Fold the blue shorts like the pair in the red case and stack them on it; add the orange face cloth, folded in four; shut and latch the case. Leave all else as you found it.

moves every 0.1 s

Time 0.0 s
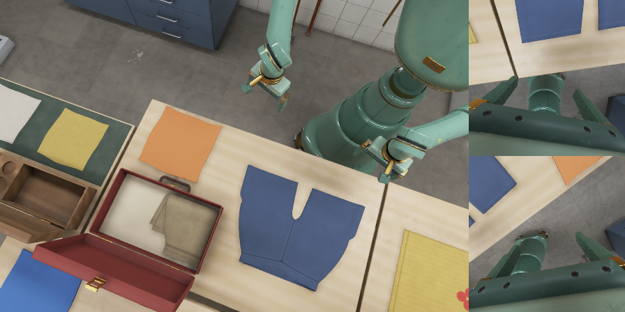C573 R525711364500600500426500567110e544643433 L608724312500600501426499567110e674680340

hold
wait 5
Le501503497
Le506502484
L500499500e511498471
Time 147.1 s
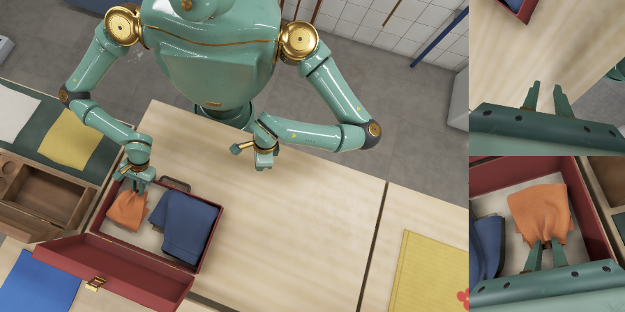C573 R413760296478581446407500538020e368717369 L520728314498599484496515599028e591692327

R500502501501500500497
hold
R500503501501500500497
hold
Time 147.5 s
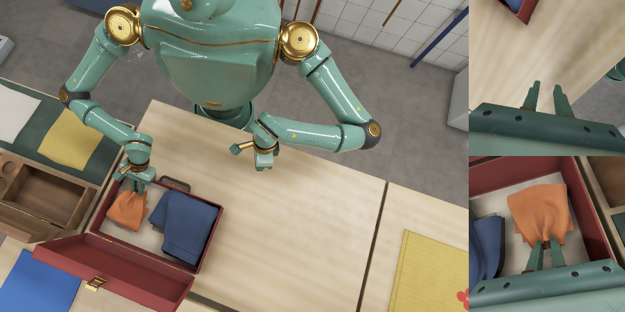C573 R413760296477581446407499538015e368717369 L520728314498599484496515599028e591692327

R500503501500500500497
hold
R500503501501500499497
hold
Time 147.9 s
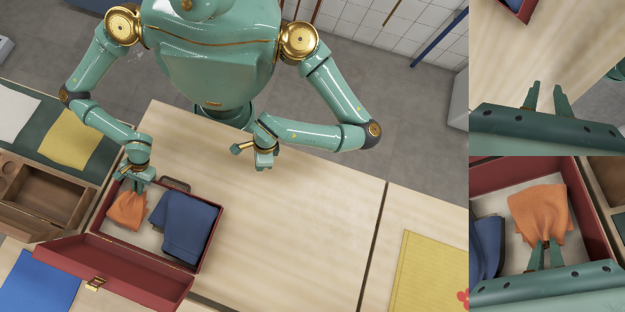C573 R413760296478581446407500538012e368717369 L520728314498599484496515599028e591692327

hold
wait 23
R500501500501500500497
R500499500
R500498500502500499500
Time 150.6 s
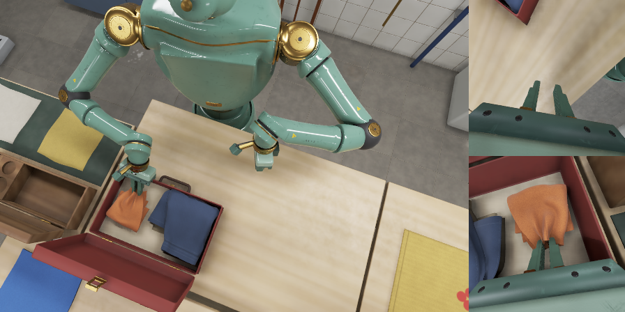C573 R413760296478582447407500538011e368716369 L519728314498599484496515599028e591692327

R500496500504500498497
R499493499506500498500
R499491498507500497500
R499489497508500497500
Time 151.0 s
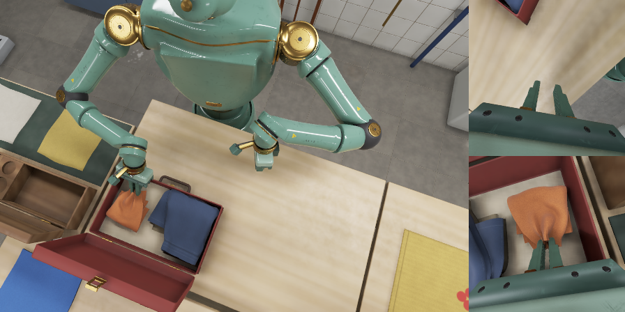C573 R412757295481587454407500538009e367714367 L519728314498599484496515599028e591692327

R499488496508500497500
R499489496508500497500
R497489495507500497500
R497489494508500496500
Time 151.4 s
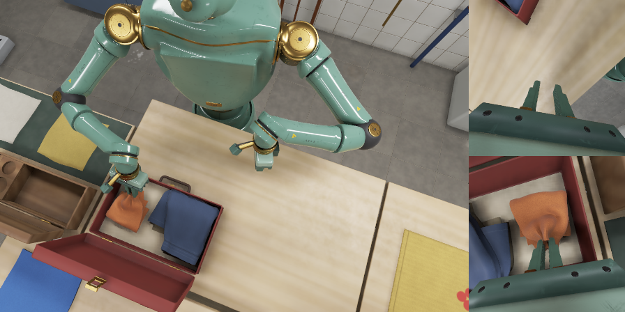C573 R411752293486592465407500538009e368711363 L519728314498599484496515599028e591692327

R497490494509500496500
R497490493508500497500
R498490492508500497500
R498490492509500497500
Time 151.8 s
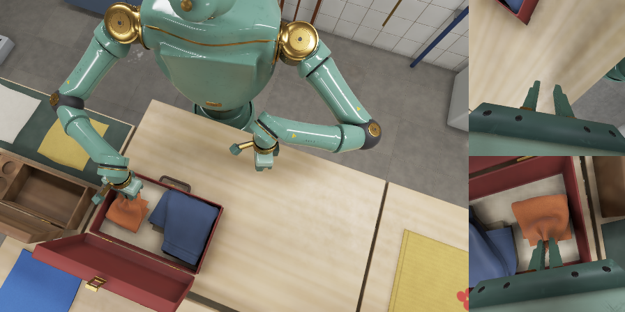C573 R410748289491597477407500537009e369707357 L519728314498599484496515599028e591692327

R497490492509500496500
R497491491508500496500
R496492491508500497500
R496494491508500497500
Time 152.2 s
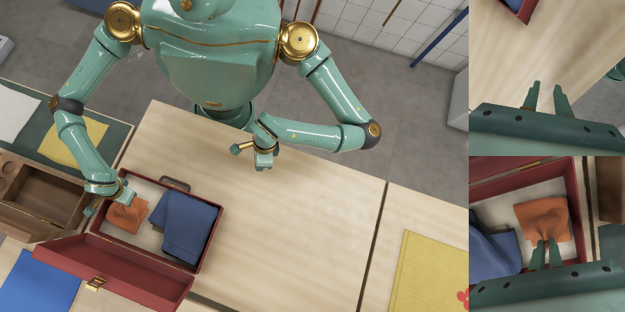C573 R409744285496599490407500537009e372702352 L519728314498599484496515599028e591692327

R496494491507501497500
R495495491507501498500
R495496491507500498500
R496496490506500497500
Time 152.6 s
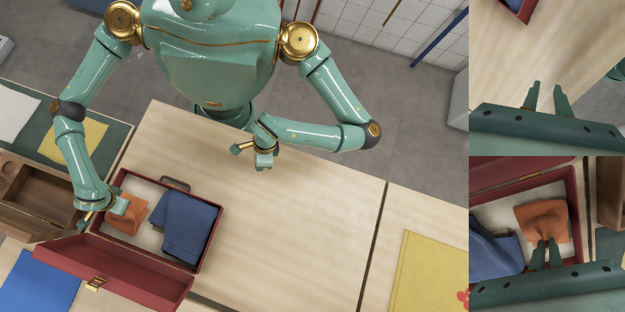C573 R407742281501600501407500538009e376699346 L519728314498599484496515599028e591692327

R497497490506500497500
R499498495
hold
hold
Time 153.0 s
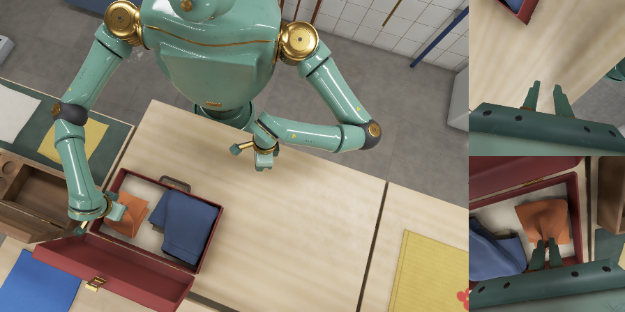C573 R406742279503600505407501538009e379697343 L519728314498599484496515599028e591692327

hold
R500500500
hold
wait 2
R501500503498500501500
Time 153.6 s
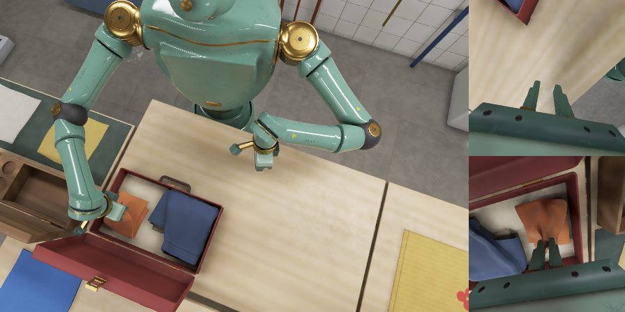C573 R406742279503600505407501538009e379697343 L519728314498599485496515599028e591692327

R502501505496500502500
R502502506494500502500
R503503506493500503500
R504504506493500503500
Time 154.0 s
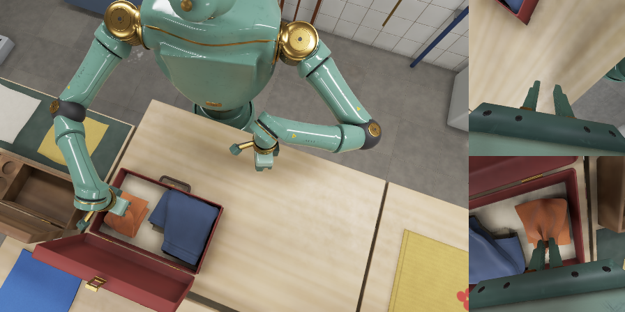C573 R407743281499600497407500538009e375699347 L519728314498599485496515599028e591692327

R504504507493500503500
R504505507492500503500
R503506507491500503500
R502507507490500504500
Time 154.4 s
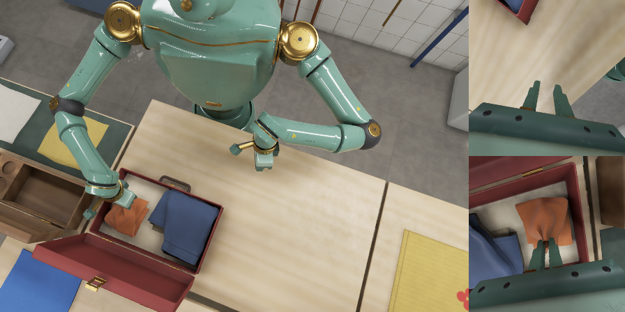C573 R409745284494599484407501538009e372703351 L519728314498599485496515599028e591692327

R501508507490500505500
R502509506489500505500
R502509505489500504500
R501509505489500504500
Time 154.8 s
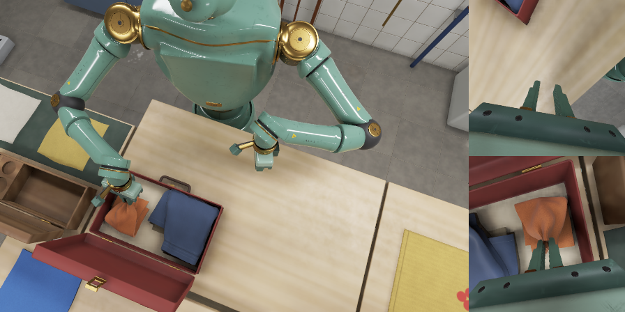C573 R410749287487594469407500537009e369707357 L519728314498599485496515599028e591692327

R501509504489500504500
R502509504490500504500
R502509504491500504500
R501509503492500504500
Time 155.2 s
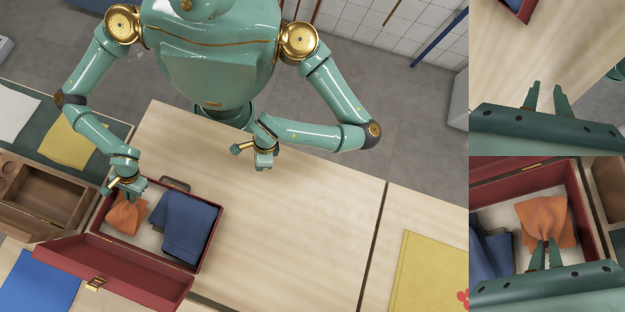C573 R410753288482587455407500538009e368712363 L519728314498599485496515599028e591692327

R501507502493500503500
R500504501
hold
R500500501499500500500
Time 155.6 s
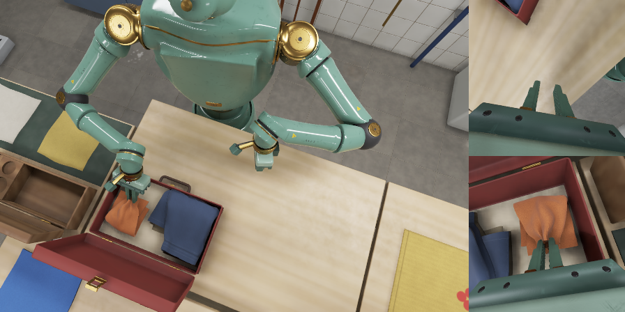C573 R411755289479584450407500537009e368714365 L519728314498599484496515599028e591692327

hold
hold
hold
R500502500
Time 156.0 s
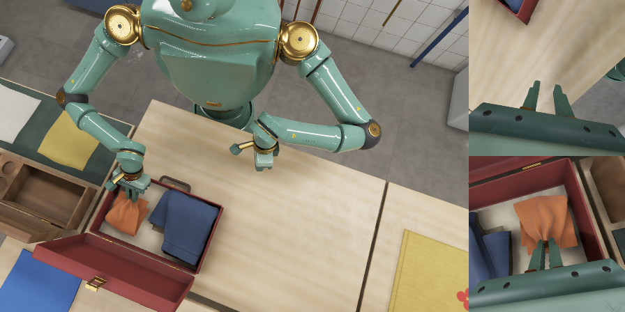C573 R411755289479583449407500537009e368714365 L519728314498599484496515599028e591692327

R500504499
R501505499
R501505499
R501504499
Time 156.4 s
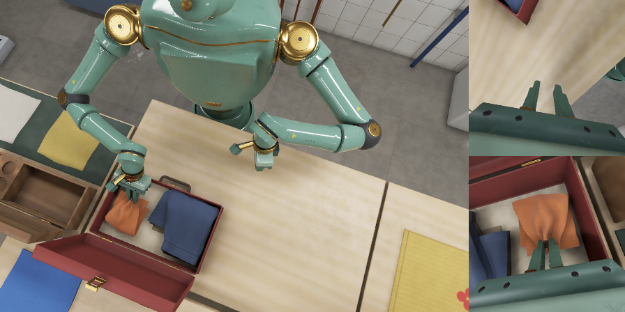C573 R411757288479583449407500538009e369714365 L519728314498599484496515599028e591692327

hold
hold
R500501500
R500501500500500500540
R500501500500500500540
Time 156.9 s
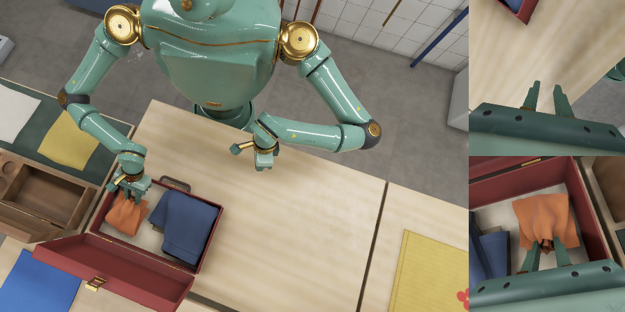C573 R411758288479583449407500538042e369715365 L519728314498599485496515599028e591692327

R501501500500500500540
R500499500500500500529
R500499501
hold
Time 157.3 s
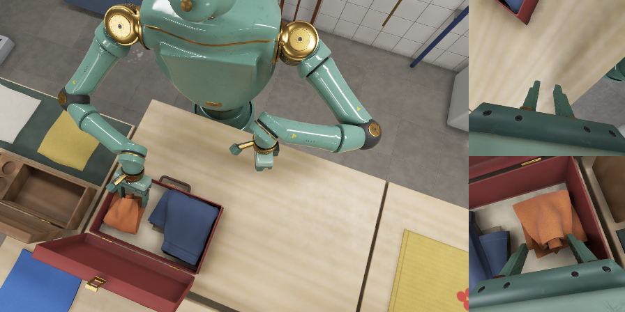C573 R411758288479583449407500538078e369715365 L519728314498599484496515599028e591692327

hold
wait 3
R500497501502500499500
R499493501504500498500
R498490502505500498500
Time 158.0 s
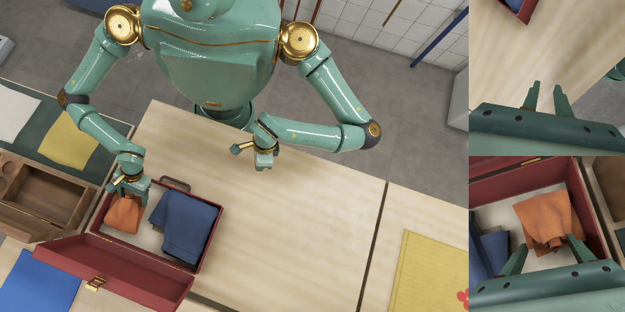C573 R411756288480585451407500538078e369714364 L519728314498599484496515599028e591692327

R499489503506500498500
R500488503507500498500
R499487502507500497500
R499488501506500497500
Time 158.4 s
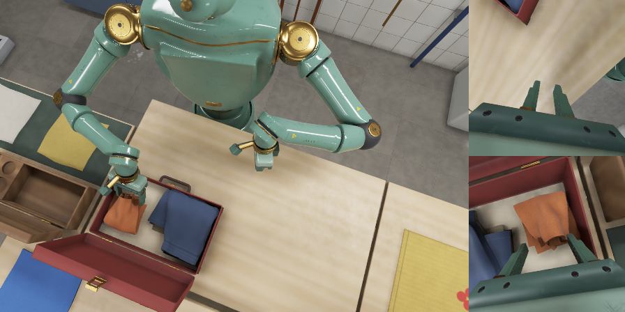C573 R410751289484590460407500537078e368710362 L520728314498599484496515599028e591692327

R499487501506500498500
R501488502506500498500
R501490502504500498500
R500495501502500499500
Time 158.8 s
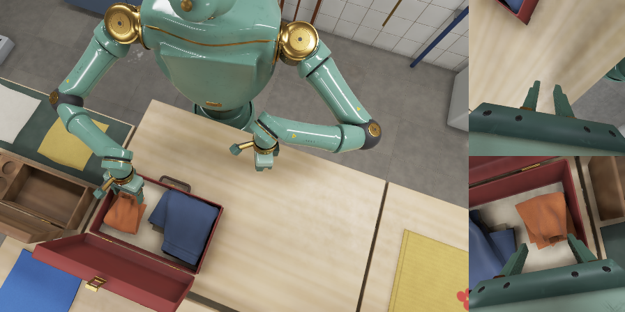C573 R410747290487593467407500537078e368707359 L520728314498599484496515599028e591692327

R500498500
hold
hold
R497503500
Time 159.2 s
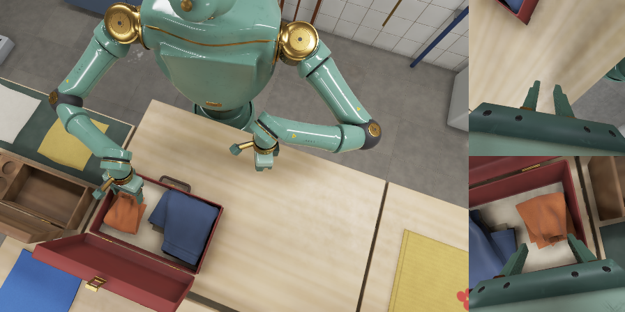C573 R410746290487594467407500537078e368707359 L519728314498599485496515599028e591692327

R494507500
R494509500
R495511500
R496512500
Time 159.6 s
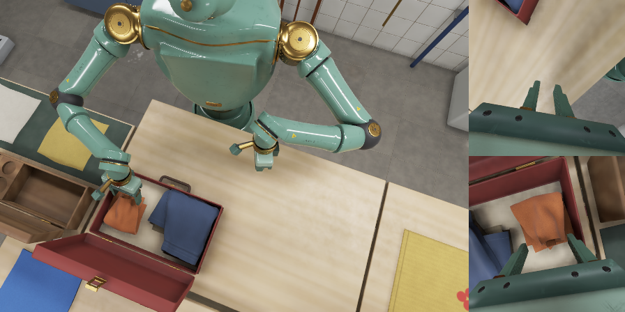C573 R408750289487594467407500537078e367708361 L519728314498599484496515599028e591692327

R498513501
R499512501
R499510501
R500505500
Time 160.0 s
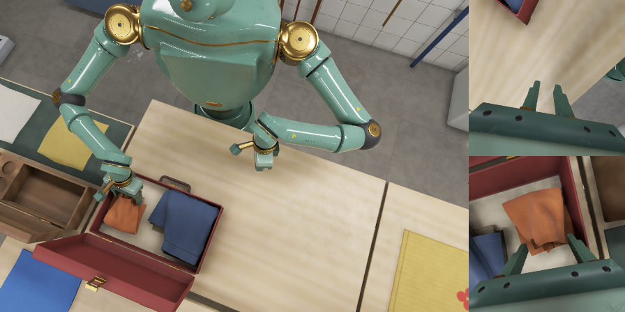C573 R407756290487594467407500537078e368710362 L519728314498599485496515599028e591692327

R500501500
hold
hold
R500499500500500500496
hold
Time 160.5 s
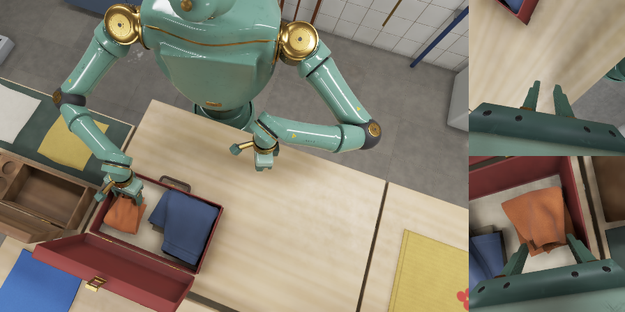C573 R407756289487594467407500537074e368711362 L519728314498599484496515599028e591692327

R500499501500500500496
R500500501500500500496
R500500500500500500496
R500500500500500500496
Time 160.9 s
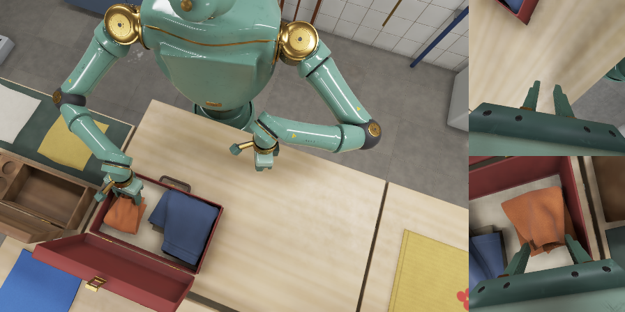C573 R407756289487594467407500537066e368711362 L519728314498599484496515599028e591692327

R500499501500500500496
R500499501500500500496
R500499500500500500496
R500500500500500500496
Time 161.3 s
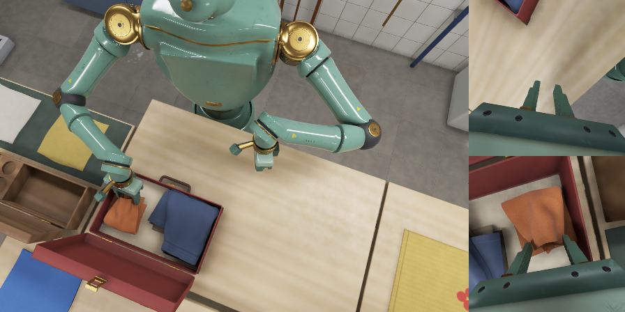C573 R407756289487594468407500537058e368711362 L519728314498599484496515599028e591692327

R500500500500500500496
R500499501500500500496
R500499501500500500496
R500500500500500500496
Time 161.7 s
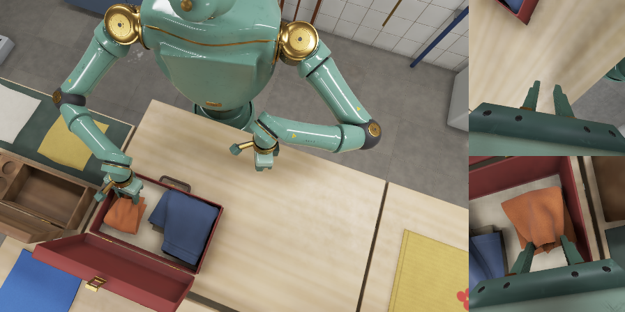C573 R407756290487594468407500537050e368711362 L519728314498599484496515599028e591692327

R500500500500500500496
R500499500500500500496
R500499501500500500496
R500500501500500500496
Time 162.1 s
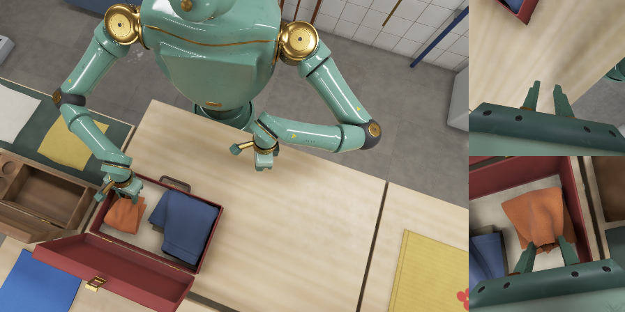C573 R407756290487594468407500537042e368711362 L519728314498599484496515599028e591692327

R500500500500500500496
R500499500500500500496
R500499500500500500496
R500500501500500500496
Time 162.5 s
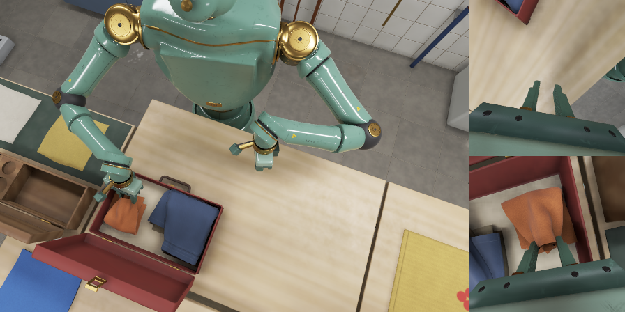C573 R407756289487594468407500537034e368711362 L519728314498599484496515599028e591692327

R500500501500500500496
R500499500500500500496
R500499500500500500496
R500500500500500500496
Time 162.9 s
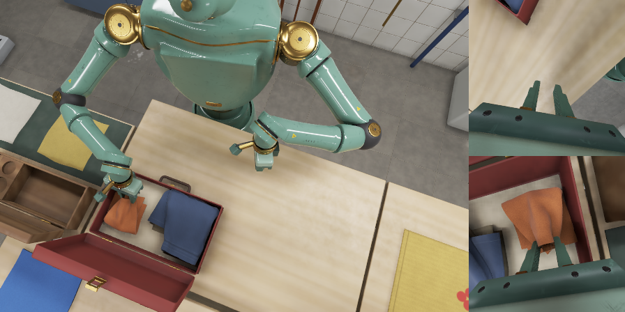C573 R407756289487594468407500537026e368711362 L519728314498599484496515599028e591692327

R500500501500500500496
R500499501500500500496
R500499500500500500496
R500499500499500500496
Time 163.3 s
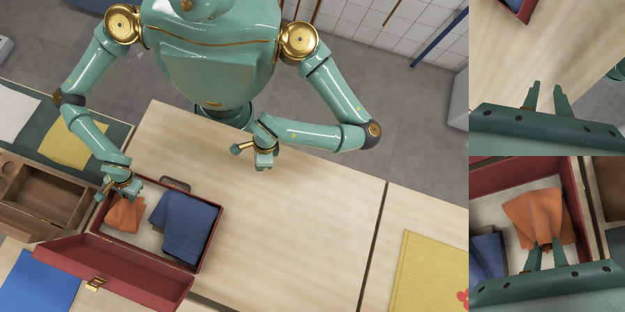C573 R407756289487594468407500537019e368711362 L519728314498599484496515599028e591692327

R500500500499500500496
R500500501500500500496
R501500501500500500496
R501499500500500500496
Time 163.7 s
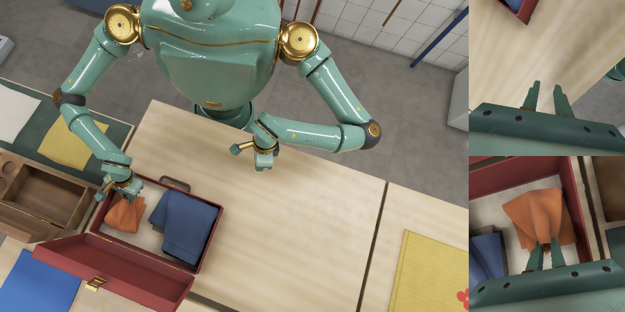C573 R407756290487594467407500537014e368711362 L519728314498599485496515599028e591692327

hold
R500499501500500500496
hold
R500500500500500500505
R500500500
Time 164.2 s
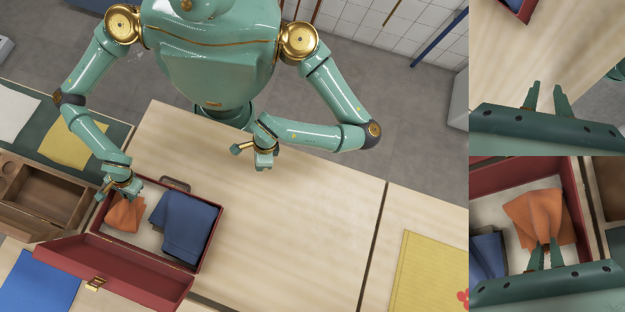C573 R407756290487594467407500537012e368711362 L519728314498599484496515599028e591692327

hold
hold
R499492497499500500500
R498484494498500501500
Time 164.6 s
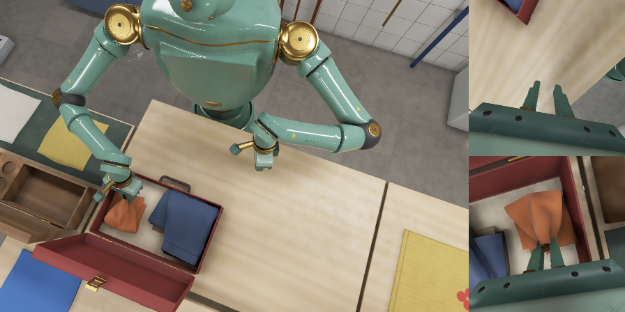C573 R407754288487593466407500537012e368710362 L519728314498599485496515599028e591692327

R498479493497501501500
R498477493497501501500
R497475491497500502500
R497473489496500502500
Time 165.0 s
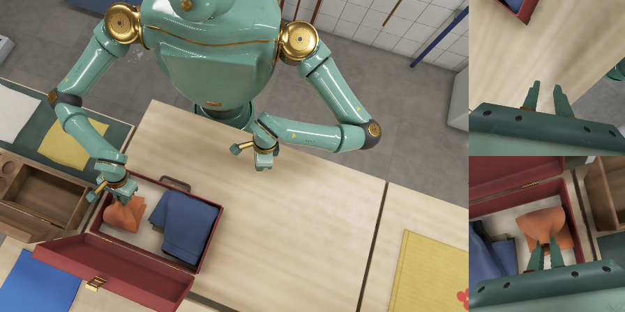C573 R406743285484591462407500538012e367706359 L519728314498599484496515599028e591692327

R498472489496500501500
R498470488496500502500
R497469487495500502500
R496470487495500502500
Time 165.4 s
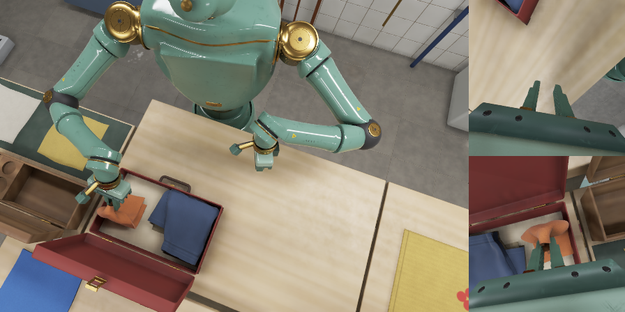C573 R404731279482588456407500537012e368701356 L519728314498599484496515599028e591692327

R497470487495500502500
R499468487495500502500
R500468490496500502500
R499468492496500502500
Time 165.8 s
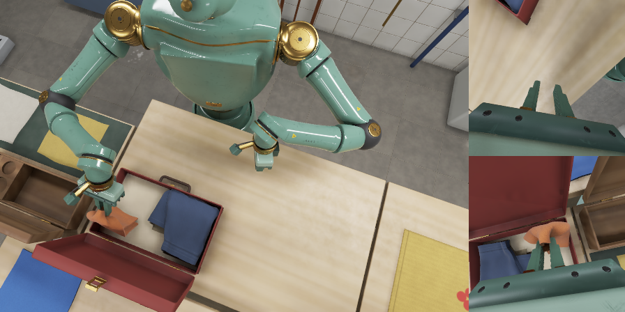C573 R404717274480585451407499537012e369696351 L519728314498599484496515599028e591692327

R499469493497500501500
R500470495498500500500
R500472497498500501500
R499474498498501501500e502490494
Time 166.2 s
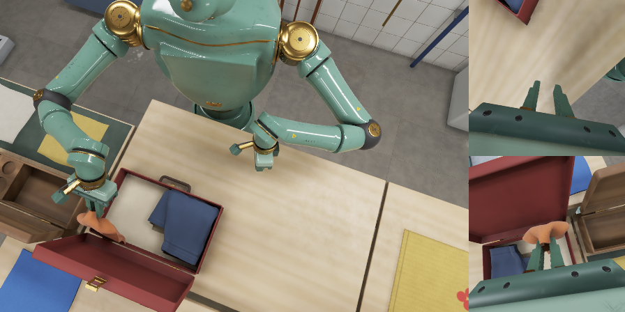C573 R404704272479583448407500537012e369689348 L519728314498599484496515599028e591692327

R499477498498501501500
R500480498
R500488499499500500500
hold
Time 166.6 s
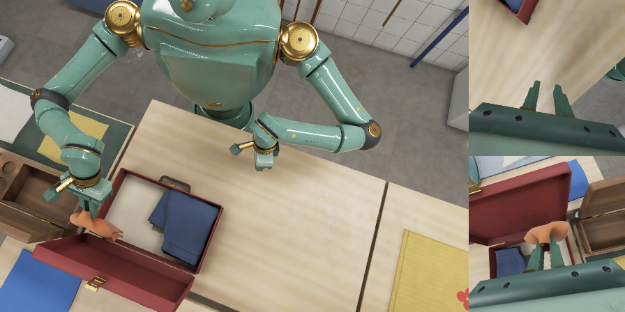C573 R403698271478582447407500538012e370686346 L520728314498599484496515599028e591692327

hold
hold
hold
hold
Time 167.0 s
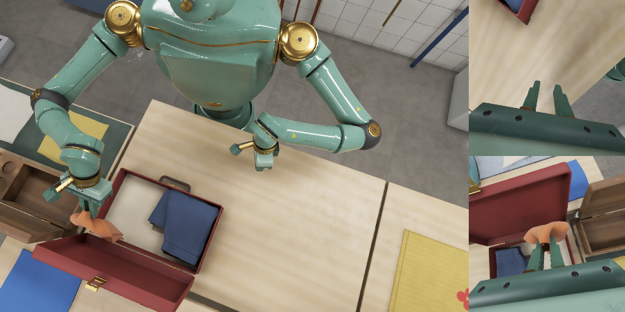C573 R403698271478582446407500538012e370686346 L519728314498599485496515599028e591692327

R500499501
hold
hold
hold
